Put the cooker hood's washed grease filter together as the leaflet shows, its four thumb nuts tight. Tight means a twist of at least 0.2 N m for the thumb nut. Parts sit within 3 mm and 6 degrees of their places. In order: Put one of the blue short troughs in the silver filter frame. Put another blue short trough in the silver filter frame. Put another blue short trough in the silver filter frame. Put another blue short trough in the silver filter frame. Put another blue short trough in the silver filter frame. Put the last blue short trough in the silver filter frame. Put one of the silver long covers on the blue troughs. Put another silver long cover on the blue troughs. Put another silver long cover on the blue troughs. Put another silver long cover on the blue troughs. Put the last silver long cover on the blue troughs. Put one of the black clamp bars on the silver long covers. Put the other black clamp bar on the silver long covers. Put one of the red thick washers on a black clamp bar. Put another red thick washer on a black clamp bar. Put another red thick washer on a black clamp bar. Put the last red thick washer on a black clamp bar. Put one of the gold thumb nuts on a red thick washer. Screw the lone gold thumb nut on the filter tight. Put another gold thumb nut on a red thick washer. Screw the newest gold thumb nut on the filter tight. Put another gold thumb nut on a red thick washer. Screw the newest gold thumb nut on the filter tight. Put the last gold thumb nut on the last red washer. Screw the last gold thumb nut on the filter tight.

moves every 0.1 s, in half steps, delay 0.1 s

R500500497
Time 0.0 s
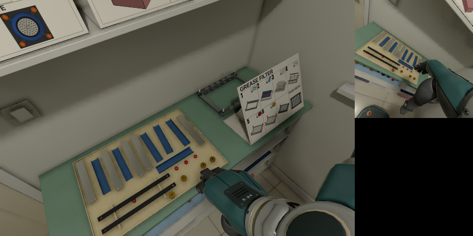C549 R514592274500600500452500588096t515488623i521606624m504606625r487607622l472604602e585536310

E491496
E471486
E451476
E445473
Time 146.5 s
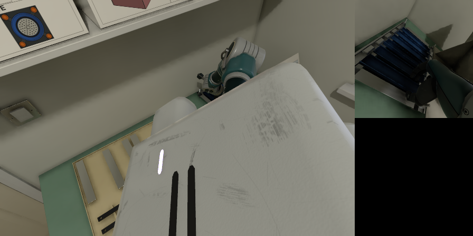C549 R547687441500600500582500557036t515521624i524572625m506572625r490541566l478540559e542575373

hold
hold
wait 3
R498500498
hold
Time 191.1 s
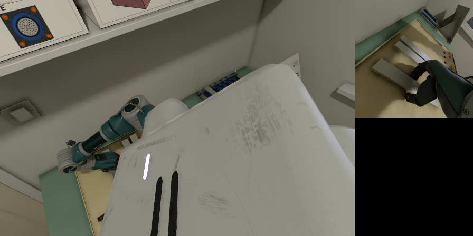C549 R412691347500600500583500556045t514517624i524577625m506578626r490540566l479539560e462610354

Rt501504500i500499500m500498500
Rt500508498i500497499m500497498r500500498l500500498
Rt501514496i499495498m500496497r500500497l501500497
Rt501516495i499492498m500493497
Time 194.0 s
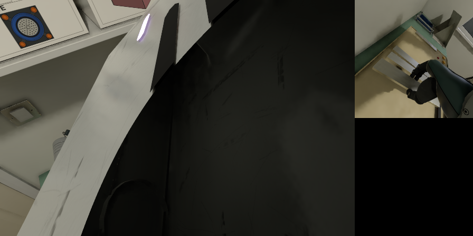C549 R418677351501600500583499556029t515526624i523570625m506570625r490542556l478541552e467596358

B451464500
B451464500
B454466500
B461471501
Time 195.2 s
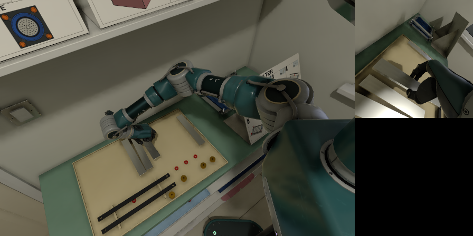C549 R450677373500600500583500556029t515526624i523570625m506570625r490542556l478541552e500596381

hold
hold
hold
hold
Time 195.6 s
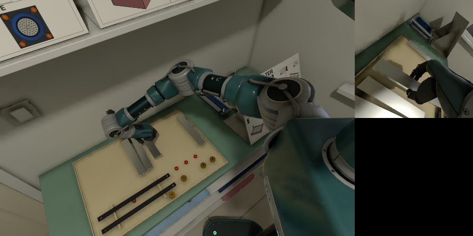C549 R451677374500600500583500556029t515526624i523570625m506570625r490542556l478541552e501596381

R504498500
R514498508
R528498520
R545498537
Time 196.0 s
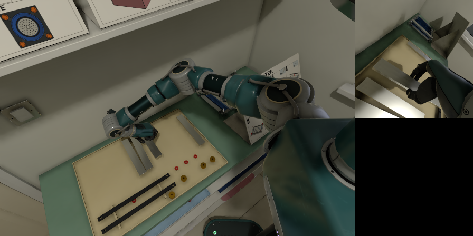C549 R452677375500600500583500556029t515526624i523570625m506570625r490542556l478541552e502596382

R559498551
R565498557
R565498555500498500500
R563496551
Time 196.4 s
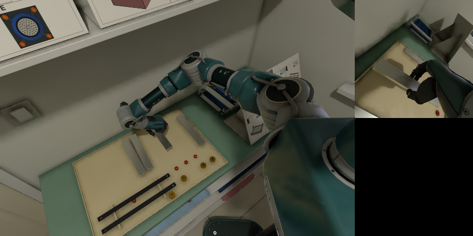C549 R464677386500600500583500556029t515526624i523570625m506570625r490542556l478541552e512593390

R563494551
R563494553
R563494553
R563494553
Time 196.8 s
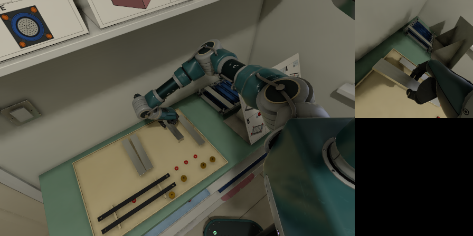C549 R477676398500600500582500557029t515526624i523570625m506570625r490542556l478541552e524589397

R563492553500498500500
R563494551
R565498551
R563500553
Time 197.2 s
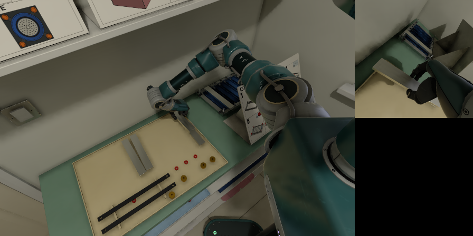C549 R491675409500600500582500557029t515526624i523570625m506570625r490542556l478541552e537583402

R561500555
R563498555500500500500
R563496555
R565496553500498500500
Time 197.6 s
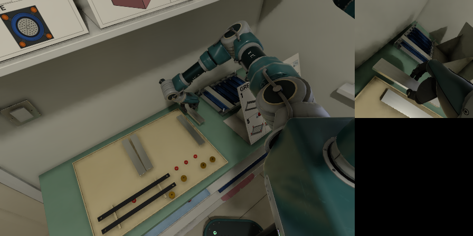C549 R504676421500600500582500558029t515526624i523570625m506570625r490542556l478541552e547578404

R563496553
R565496551
R567496551
R567498551
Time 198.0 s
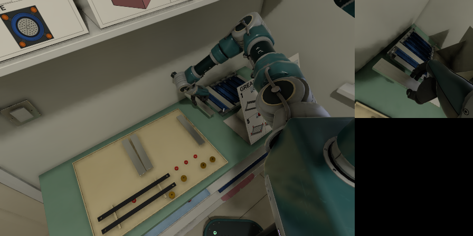C549 R517675433500600500581500558029t515526624i523570625m506570625r490542556l478541552e555572404

R565498551
R567498549i500492498m499494499r500501499l500500499
R567496549
R567496547e522490498
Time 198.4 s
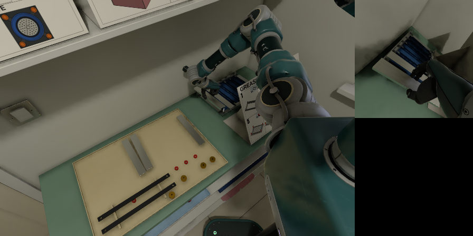C549 R531675444500600499581500558029t515526624i524570625m506571625r490542556l478541551e561567404

R567498547
R567508547
R567520547
R559530543
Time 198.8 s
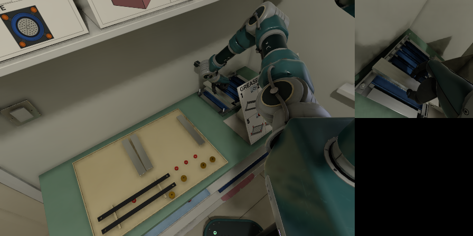C549 R546677455500600499581500558029t515526624i524570625m506571625r490543556l478541551e565565403

R549536535
R528534520
R510526504
R502512498
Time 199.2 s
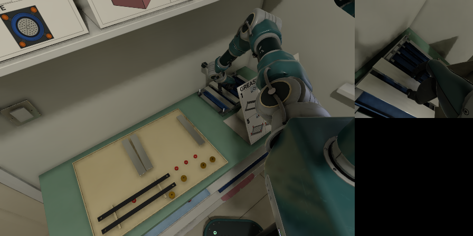C549 R554684461500600499581500558029t515526624i524570625m506571625r490543556l478541551e561569404

hold
hold
R500498496
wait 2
R498498496
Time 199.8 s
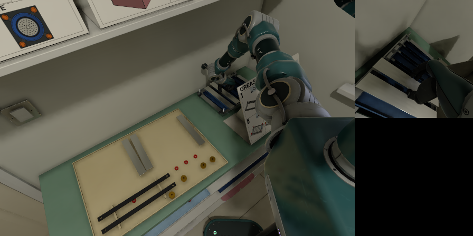C549 R554686461500600500581500558029t515526624i524570625m506571625r490543556l478541551e560570404

R498498494
hold
hold
hold
R504500496500502500500
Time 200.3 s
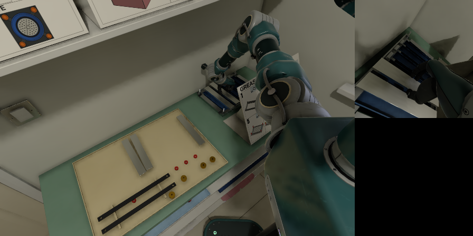C549 R554686461500600500581500558029t515526624i524570625m506571626r490543556l478541551e560570404

R506502496498502500500t503514497m500493498
R506502498
hold
hold
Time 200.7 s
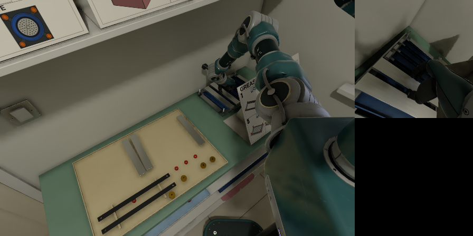C549 R555686461500600499582501558029t516526624i524570625m506570625r490543556l478541551e560570404

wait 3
R502500496
hold
R500500496
R500500496
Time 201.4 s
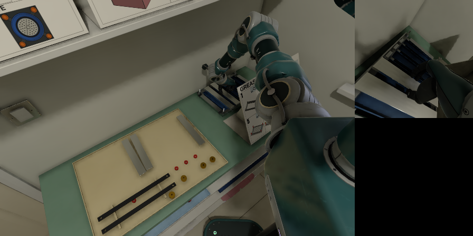C549 R555687461500600499582501558029t516526624i524570625m506570625r490543556l478541551e560570404

R500502496
Rt501515496
R500502496
R500502496
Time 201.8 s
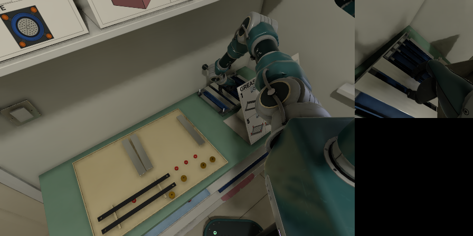C549 R555687461500600499582501558029t516526624i524570625m506570625r490543556l478541551e559571404

R500498498
R500496496
hold
hold
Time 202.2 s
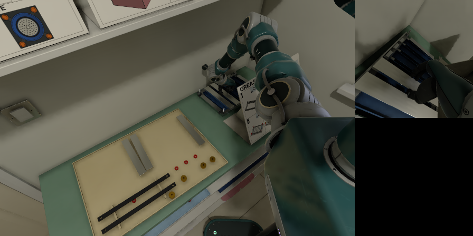C549 R555687461500600499582501558029t516526624i524570625m506570626r490543556l478541551e559571404

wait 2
Rt501513497m500494498
Rt500506499i499497499m500497499
Rt500499500i500501500m500501500
Ri500501500
Rt500498500i500501500m500502500
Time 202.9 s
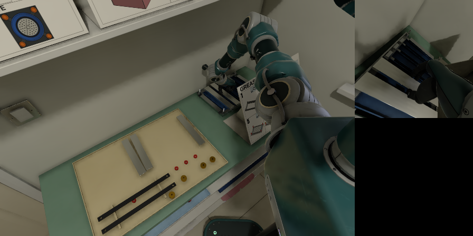C549 R555687461500600499582501558030t516526624i524572625m506572626r490543556l478541551e559571404

Rt500497500i500502500m500502500
hold
Rt500496500m499500500
R498498496i500499500m500499500
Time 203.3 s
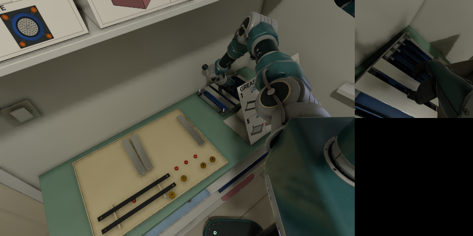C549 R555687461500600499582500557033t516526624i524574625m506574626r490543556l478541551e559571404

R498496496t500495501
hold
Rt499494501
R498496496
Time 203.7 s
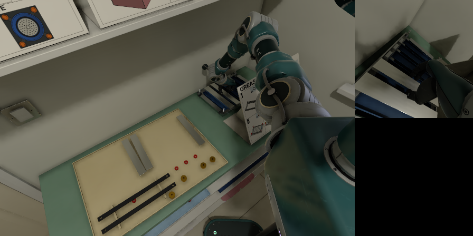C549 R555687461500600499582500557032t516525624i524573625m506573626r490543556l478541551e560571404

Rt499494501
Rt500494501
Rt500493501
hold
R498496494t500493500
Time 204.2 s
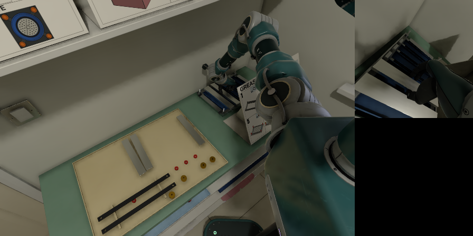C549 R555686461500600499582500557033t516524624i524572625m506573626r490543556l478541551e560570404

R498492494
R498484494
R498476496t499493501
R500474498t500497501
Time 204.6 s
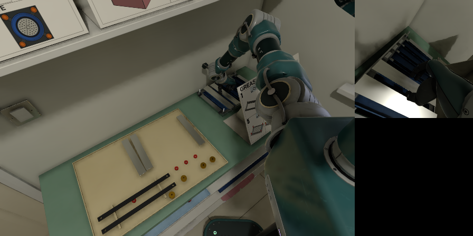C549 R555684461500600499582501558038t516519624i524572625m506573626r490543556l478541551e561569404

R500478498t500502500r500498504l500499503
R502486498r500499504
Rt500503500r500498507l501498506
Rl501499503
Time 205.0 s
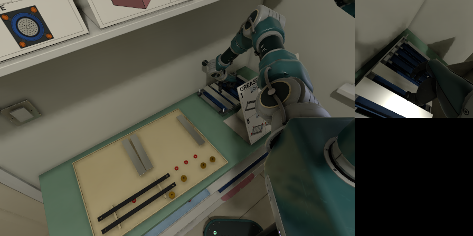C549 R555681461500600499582500558038t516520624i524572625m506573626r490541559l478540553e563566403

Rr500500504
R500498496t499499500i500501500m500501500r500500502l500500502
R496498494t499494500i500507500m500506500r500500502
R492498492t500488500i500512500m500512500r500500502
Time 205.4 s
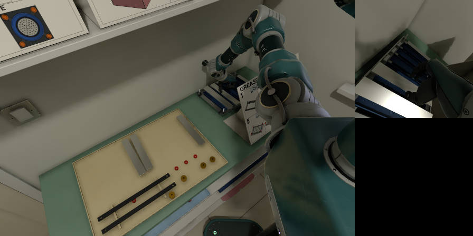C549 R555681461500600499582501558038t515520625i524573625m506573626r490541564l479539557e563566403

R486500486t500484500i499516500m500516500l500500502
R480502480502498500500t500482500i499517500m500517500r500500501
R480508480t500483500i500516500m500516500
R486516484
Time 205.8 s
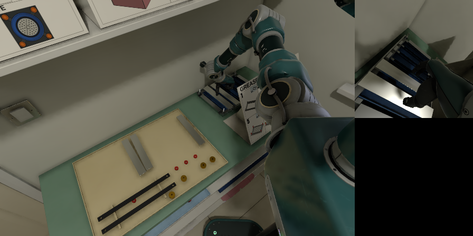C549 R551681458500600499581500558076t515501625i523593626m506592626r490540566l478539559e563566404

R494516492m500505499
R500512496
hold
hold
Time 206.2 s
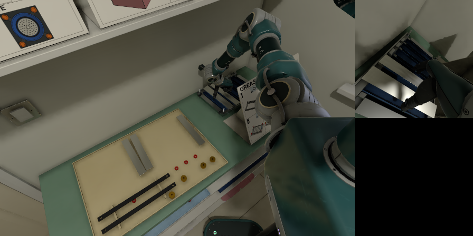C549 R550685457500600500581500558092t515493625i524600625m506600625r490540566l478539559e561569404

hold
R500500498
R500500498
R500502498
R502506498
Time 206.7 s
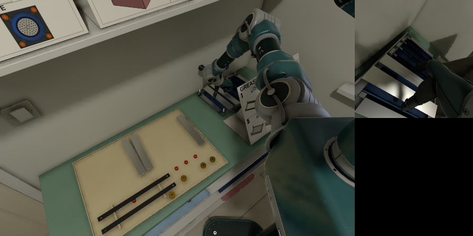C549 R550685457500600499581500558092t515493625i524600625m506600625r490540566l478539559e561569404

R500510498
R498510498
R498508498
R500506496
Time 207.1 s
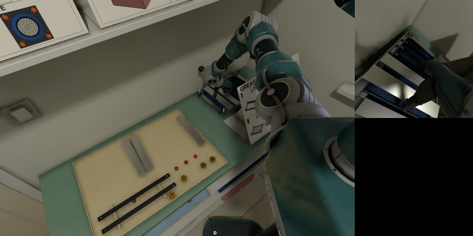C549 R550687457500600500581500558091t515493625i524600625m506600625r490540566l478539559e559570404

R504504498
R506500500
R506498502
R506498502
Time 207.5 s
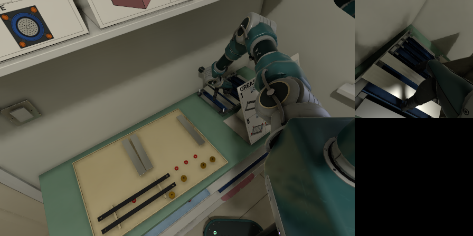C549 R550688458500600499581500558092t515493625i524600625m506600625r490540566l478539559e558571404

R506498500
R506498500
hold
R504498500
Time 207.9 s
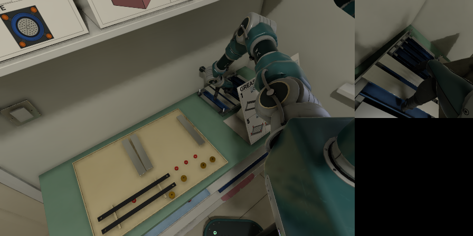C549 R551688458500600500581500558092t515493625i524600625m506600625r490540566l478539559e558571404

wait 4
R502498498
hold
hold
R500496496
R500492494t500501500
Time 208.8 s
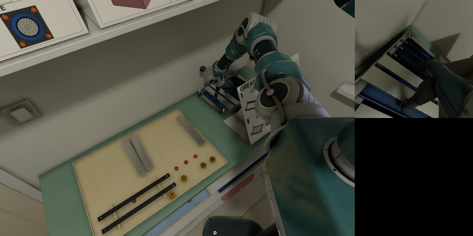C549 R552688459500600500581500558092t515493624i524600625m506600625r490540566l478539559e558571404

R498486494
R498478496
R498468496
R498462494
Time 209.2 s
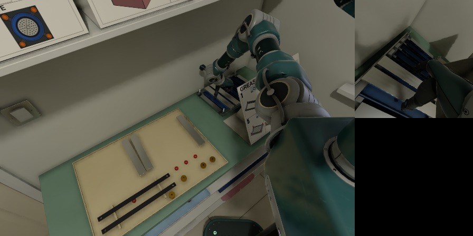C549 R551684458500600500581500558091t515494625i524600625m506600625r490540566l478539559e560569404

R498474496
hold
hold
hold
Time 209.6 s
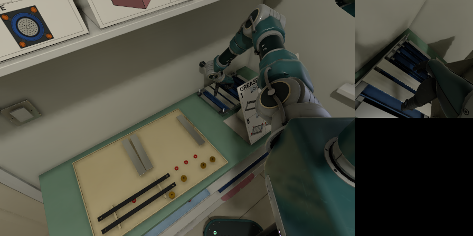C549 R551680458500600500581500558091t515494625i524600625m506600625r490540566l478539559e563566404

hold
R488494486t500505500i500495500m500494500
R472488474t500511500i500489500m500488500
R453482457t500511500i500489500m500488500
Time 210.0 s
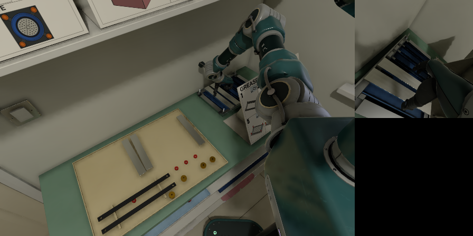C549 R549680457500600500581500558085t515497625i524597626m506597625r490540566l478539559e563566403

R439480447t500510499i500489499m500488500
R431486443t500510500i500489500m500488500
R431494443500502500500t500511500i500488500m500488500
R431498443t500511500i500495500m500495500
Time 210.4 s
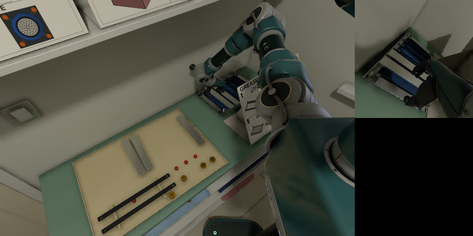C549 R536677446500600500581500558056t515510624i524582625m506580625r490540566l478539559e563565403

R429498443t500503500i500495500m500496500
R429498443t500502500i500497500
R429498441502502500500i500499500m500499500
R433500441t500507499i499497499m500497499r500500499l501500499
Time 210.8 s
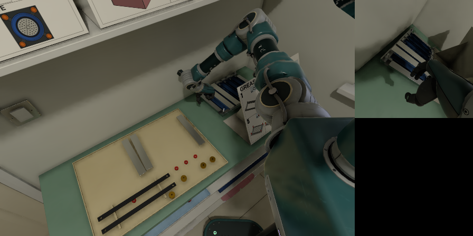C549 R521676435500600500582500558043t515517625i524575625m506575625r490540566l478539559e558570404

R433500441500502500500t500501500i500499500m500499500r499500500l501500500
R433500441t500507499i500496500m500496500r500500499l500500499
R435504441500502500500t500499501i500500501m500501501r500500501l500500501
R437506439t500499500
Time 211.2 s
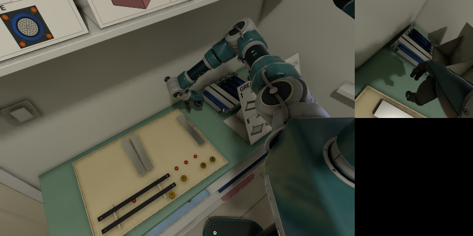C549 R506676423501600501583499556035t515522624i524573625m506572625r490540565l479539559e550576404

R437508439500502500500e446528491
R437506439
R433502439500502502500
R435502441
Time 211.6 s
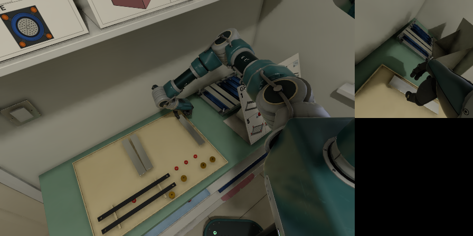C549 R492678410501600501583499555039t515520624i523574626m506574626r490540566l479539560e539583402

R435500441500502500500
R437502439
R435504439500502500500
R433504441
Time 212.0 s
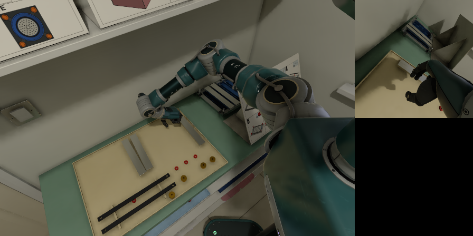C549 R478679398501600501584499554039t515520624i523574626m506574626r490540566l479539560e527589398

R433504443500502502500
R435502441
R435500439500502500500
R433500439500502500500
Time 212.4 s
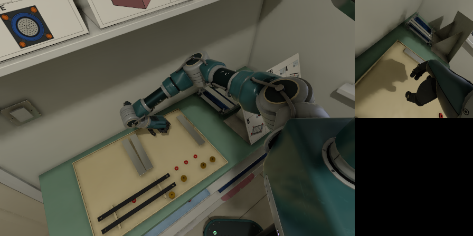C549 R463680386500600500585499553039t515520624i523574626m506574626r490540566l479539560e514595390

R431502439
R433510441500502502500
R439516445
R459520459
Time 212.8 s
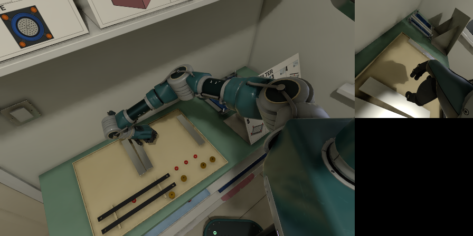C549 R448681374500600500586500552039t515520624i523574626m506574626r490540566l479539560e500600379

R478518474
R494512490
R500502496500500500500
hold
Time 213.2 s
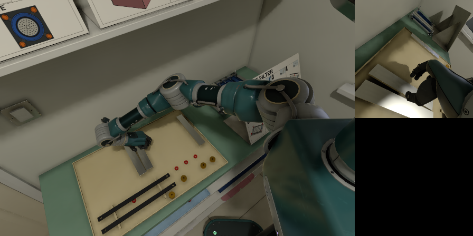C549 R443685369500600500586500552039t515520624i523574626m506574626r490540566l479539560e494603371

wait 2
R502500498
R502502498
R502506498
R502506498
